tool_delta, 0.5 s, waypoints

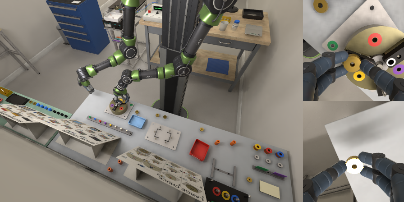R -546 893 753, 0 100 0, 82 0 -57, 16, tips 0 -18 145, 12 16 146, -12 16 146. L -248 867 623, 0 100 0, -93 0 -35, 15, tips 0 17 145, 12 -16 147, -12 -15 146. Base. Camera 1808, -4 81 58, 100 4 0

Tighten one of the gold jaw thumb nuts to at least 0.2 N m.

R500500500500500500485t500509497i500492497m500491497 L500500500500500500509t500505501i500495500m500495500 B500500500
